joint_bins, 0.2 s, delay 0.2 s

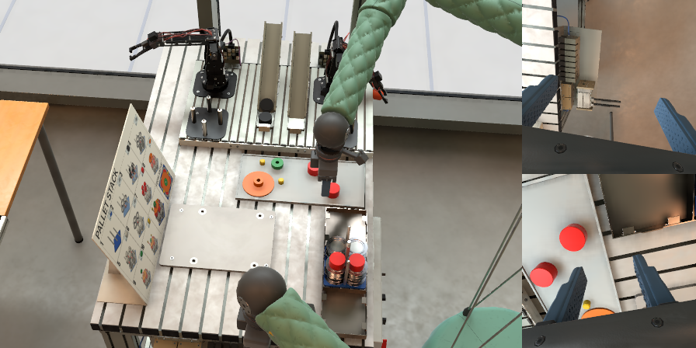R joints 85 39 -107 116 77 -73 72, 645 -96 85, 0 0 -100, -11 99 0, 54. L joints 66 71 -62 110 84 -97 36, 698 482 277, 0 0 -100, 0 100 0, 110. Torso joints 781. Base. Camera 566 1105 1601, 13 -61 -78, -98 -20 0

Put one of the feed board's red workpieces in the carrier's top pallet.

124 139 128 121 126 132 113 124 128 128 128 128 128 128 128 255 128 128 128 128
